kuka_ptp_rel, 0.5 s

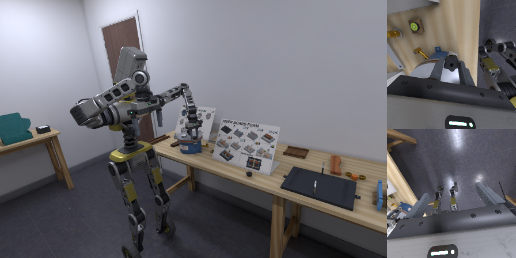R joints 110 32 -80 71 -79 115 -137, 499 -199 437, 0 0 -100, 0 -100 0, 110. L joints 24 101 -46 136 -99 68 -162, 257 359 150, 0 0 -100, -39 -92 0, 34. Torso joints 473. Base. Camera 1178 -689 699, -62 71 -33, 77 64 -9

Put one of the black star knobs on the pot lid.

R: PTP_REL {A1 -0.03, A2 0.20, A3 0.03, A4 0.27, A5 0.04, A6 -0.04, A7 0.08}
L: PTP_REL {A1 0.43, A2 0.48, A3 0.59, A4 0.12, A5 1.13, A6 0.43, A7 -0.78}
L: GRIP(50.3)
